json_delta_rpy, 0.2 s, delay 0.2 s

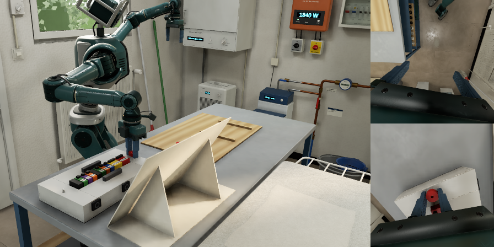R 168 -609 74, 0 0 -100, 60 -80 0, 27. L 446 343 392, 0 0 -100, -57 82 0, 110. Base. Camera 156 -1805 624, 16 93 -34, 99 -16 4

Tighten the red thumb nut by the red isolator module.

{"right": {"position": {"x": 0.0, "y": 0.1, "z": 0.0}, "rotation": {"roll": -0.3, "pitch": -0.2, "yaw": -3.4}, "grip": 0.21}}
